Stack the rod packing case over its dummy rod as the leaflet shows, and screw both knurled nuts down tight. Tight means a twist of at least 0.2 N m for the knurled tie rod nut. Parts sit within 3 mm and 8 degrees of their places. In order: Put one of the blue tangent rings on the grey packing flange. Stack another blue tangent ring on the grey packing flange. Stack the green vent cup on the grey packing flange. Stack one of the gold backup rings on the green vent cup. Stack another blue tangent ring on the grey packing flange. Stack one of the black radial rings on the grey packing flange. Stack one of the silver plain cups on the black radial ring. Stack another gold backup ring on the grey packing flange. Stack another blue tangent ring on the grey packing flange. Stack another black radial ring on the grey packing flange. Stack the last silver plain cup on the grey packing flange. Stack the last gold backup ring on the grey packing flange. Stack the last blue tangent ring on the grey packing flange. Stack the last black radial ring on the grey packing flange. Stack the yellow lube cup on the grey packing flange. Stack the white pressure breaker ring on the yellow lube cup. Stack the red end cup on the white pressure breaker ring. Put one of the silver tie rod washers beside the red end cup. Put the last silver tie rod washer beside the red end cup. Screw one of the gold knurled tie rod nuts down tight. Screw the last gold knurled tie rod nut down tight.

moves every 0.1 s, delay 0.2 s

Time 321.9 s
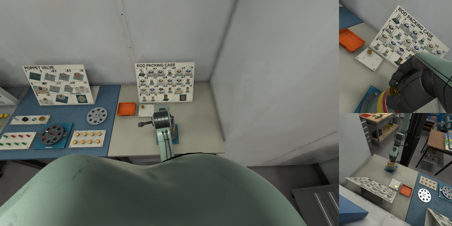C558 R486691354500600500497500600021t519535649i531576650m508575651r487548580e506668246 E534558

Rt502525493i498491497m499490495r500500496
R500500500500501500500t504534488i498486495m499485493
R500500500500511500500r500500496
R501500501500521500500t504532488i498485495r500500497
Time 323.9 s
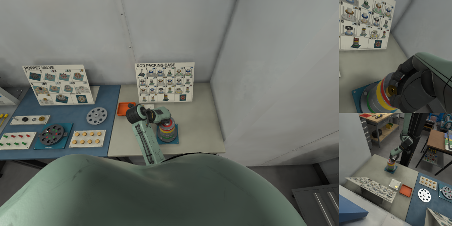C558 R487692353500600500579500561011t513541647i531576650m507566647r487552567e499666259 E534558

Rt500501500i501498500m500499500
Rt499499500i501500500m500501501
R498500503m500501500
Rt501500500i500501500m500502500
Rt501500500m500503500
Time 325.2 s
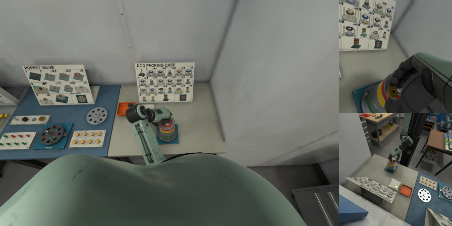C558 R486692354500600500579500561038t520528648i531585650m508585650r487549578e499666260 E534558

R499500501500465500500
R500499500500463500500
R501499499500464501500
R501500500501465501500
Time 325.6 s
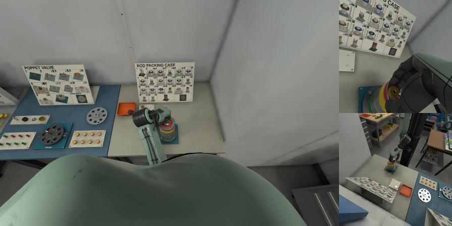C558 R486692354501600499550500586037t519528648i531584650m508584649r487549579e503667253 E534558

R500500501501467501500t500499500
R500499500501476500500t500502500i500497500m500497500
R501499500501489500500t500503500i500496500m500496500
Ri500496500m500496500
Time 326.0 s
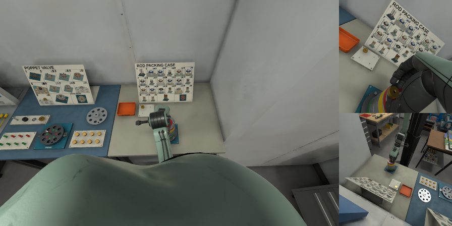C558 R486691354501600500499500600036t519528648i531583650m508583649r487549579e506668247 E534558

Rt500503500i500496500m500496500
Rt500503500i500496500m500496500
Ri500496500m500496500
Rt500503500i500496500m500496500
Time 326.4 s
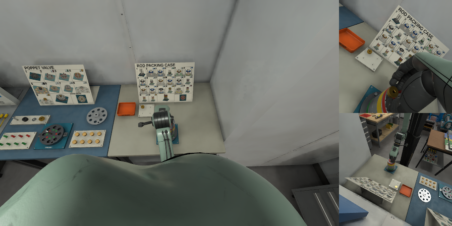C558 R486691354501600500497500600028t519532648i531578650m508579650r487549579e506668246 E534558

Rt500503500i500495500m500496500
Rt500503500i500501500m500496500
Rt500499500i500499500m501500500
Rt501511497i499493498m500495498r500500499
Rt502520494i498488496m499491496r500500496
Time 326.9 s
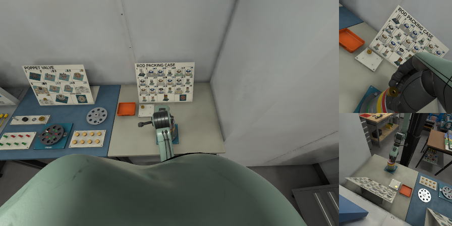C558 R486691354501600500497500600021t520534648i531576650m508574650r487549579e506668246 E534558

R500500499500508500500t502521494i498488496m499490496
R500500499500519500500i498488496m499490496r500500496
R500500500500524500500r500500497
R500500500500524500500r500500497
R501500500500522500500t506519495r500501497
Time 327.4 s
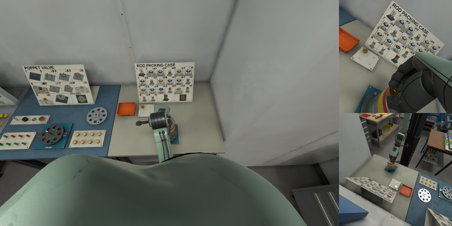C558 R486692354500600500515500599017t517537648i531573650m508573649r487549575e506668247 E534558

R501500500500520500500t509522493i498488496m500488494r500501497
R500500500499518500500t510526492i497487496m500487494r500501497
R500500500499517500500t511529490i497485495m500486494r500501497
R500500500500516500500t512528490
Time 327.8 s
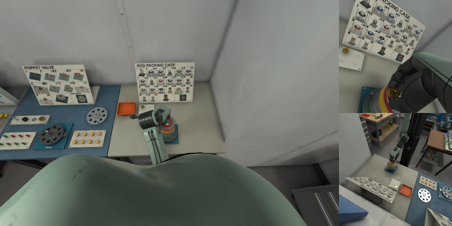C558 R486692354500600501543499590016t514537647i531572650m508573649r487549571e504668250 E534558

R500500500500514499500r500501498
R500500500499514500500t515528490m498485493r500501499
R500500500499514500500
R500500500500513500500t516528490
